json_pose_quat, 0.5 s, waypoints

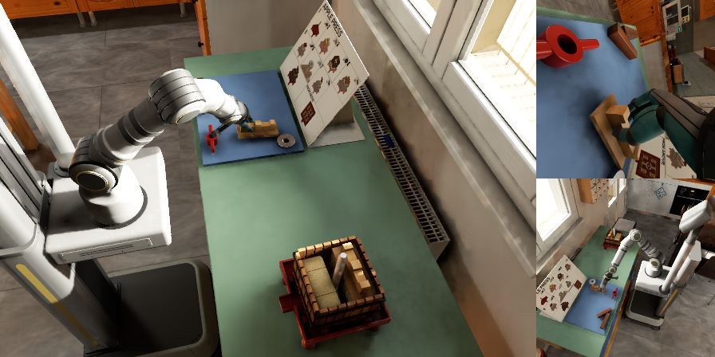R 450 274 51, 44 -2 -90, 4 100 0, 15, tips 13 26 104, 17 53 105, 4 54 105. Base. Camera 289 -677 987, 14 61 -78, 98 -22 1
{"arm": {"position": [0.450, 0.274, 0.051], "rotation": [0.225, 0.018, 0.974, -0.004], "gripper": 0.015, "thumb": [0.013, 0.026, 0.104], "index": [0.017, 0.053, 0.105], "middle": [0.004, 0.054, 0.105]}, "base": [0.000, 0.000, 0.000]}

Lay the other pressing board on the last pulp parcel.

{"arm": {"position": [0.451, 0.262, 0.092], "rotation": [0.225, 0.030, 0.974, -0.007], "gripper": 0.000, "thumb": [0.015, 0.044, 0.098], "index": [0.017, 0.041, 0.101], "middle": [0.004, 0.048, 0.103]}}
